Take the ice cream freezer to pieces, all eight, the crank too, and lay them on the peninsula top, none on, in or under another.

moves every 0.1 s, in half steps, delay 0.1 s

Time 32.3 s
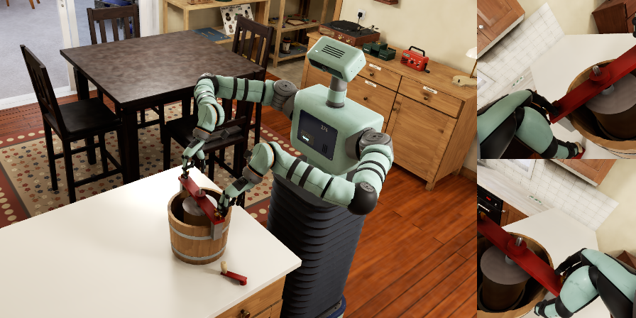C535 R481722543516597482418503444034t513507605i513571606m505536562e488684640 L511722503491599511580500560034t513492605i513429605m505464562e601692482

R517496508517500511500
R509496505509500507500
R503498502503500502500
hold
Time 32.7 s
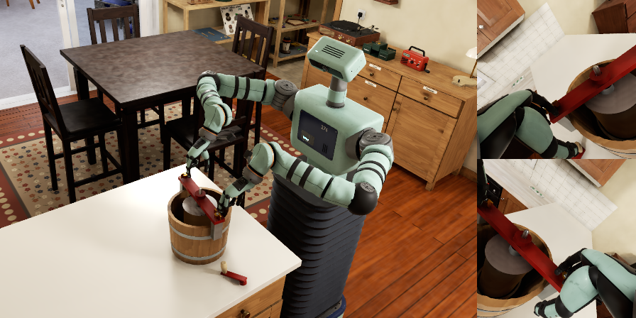C535 R483722545510599490417503444034t513507605i513571606m505536562e488681637 L511722503491599511580500560034t513492605i513429605m505464562e601692482

hold
R502498514 L491496505
R502498527 L479496507
R495498529 L476496504499500502500
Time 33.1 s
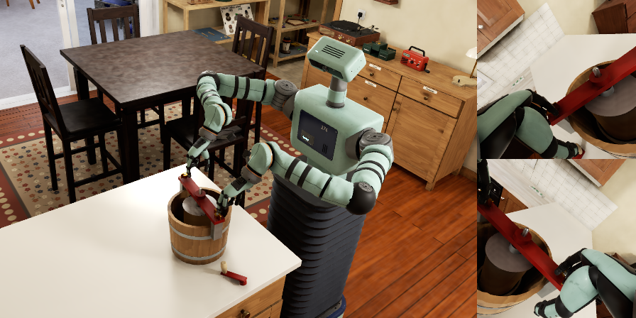C535 R483722546510599490417503444034t513507605i513571606m505536562e488681639 L509722504491599511580500560034t513492605i513429605m505464562e600692483

R490498525 L478498498
R486498517 L481498492i500496500
R481498515 L484498485
R475500509 L489498479i500495500
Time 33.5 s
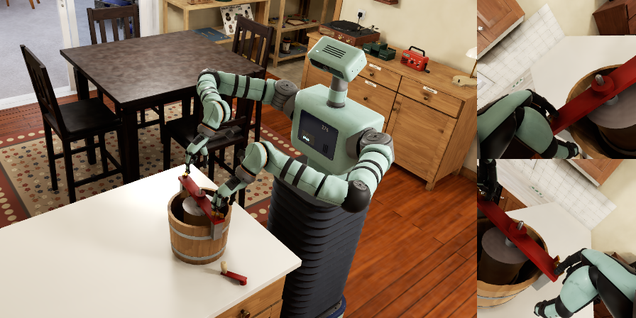C535 R481722551510599490418503443033t513507605i514570606m505536562e488681644 L505721502490599511580501560032t513492605i513432605m505464562e596692485

R474500500 L496498476i500494500
R478498493 L504498478i499494500
R484498485i498504499 L513498480
R492498478 L519498485
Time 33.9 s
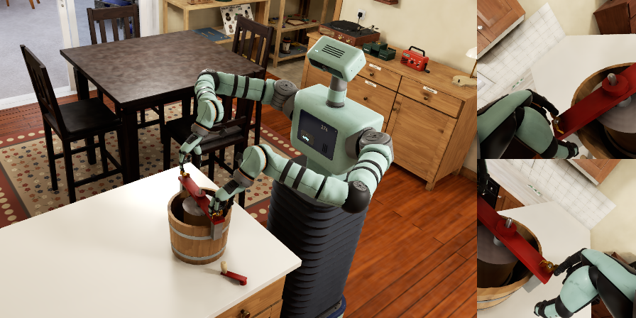C535 R476722550511599490418503444032t513507605i513568605m505536562e488682643 L504721498491599511580501560034t513492605i513427605m505464562e598693484

R498498476i499505499 L523498490
R506496476i500505500 L527498498
R513496480 L529498505i499501500
R521496483i501503500 L523498513i499503500
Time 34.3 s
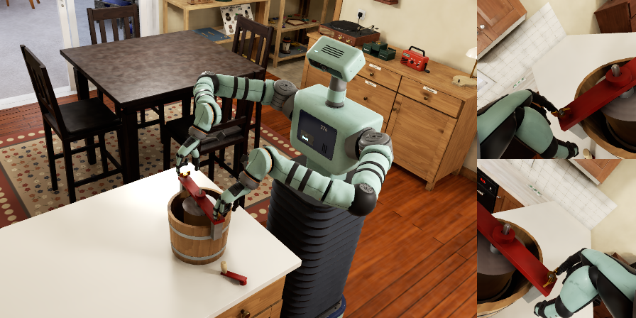C535 R476722545511599490417503444034t513507605i511572605m505536562e488683638 L509722497490599511580501560037t513492605i513423605m505464562e602693482

R526496490 L518498519i499505500
R528496496i502500501 L512498524i499507501
R528496504 L505496526i500509501
R523496513i503496501 L495496526i502510501
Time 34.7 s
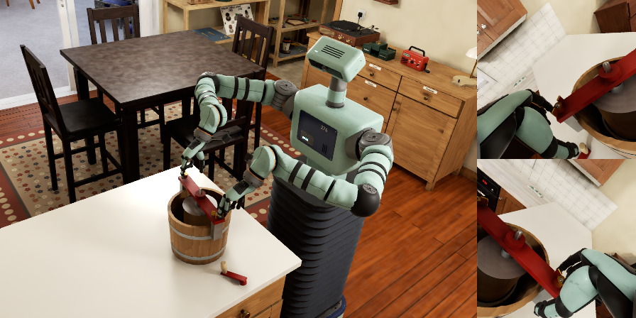C535 R480722543510599490417503444037t513507605i511577605m505536562e488682637 L511722500490599510580502560037t513493605i510422605m505464562e603692481

R520496520i502494500 L485496529i503511501
R510496526i502493500 L476498527i503511500
R498498532i500493500 L471496521i503508500
R491498531i499494500 L471496511
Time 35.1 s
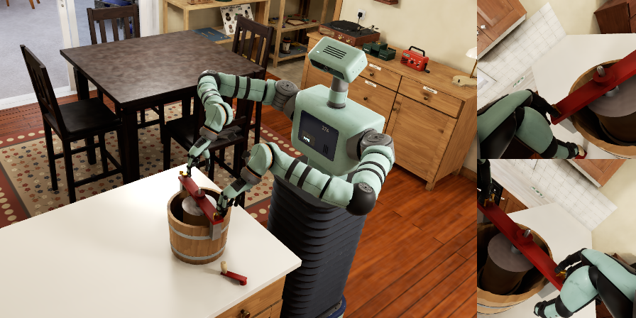C535 R483722548510599490417503444034t513507605i515572605m505536562e488681641 L508721503490599511579501561031t513492605i512435605m505464562e598692484

R488496526i499495500 L476498499i502500500
R482498516 L483500486i502496500
R477498510i498498500 L489500479i502494500
R476498502i498501500 L496500476i501492501
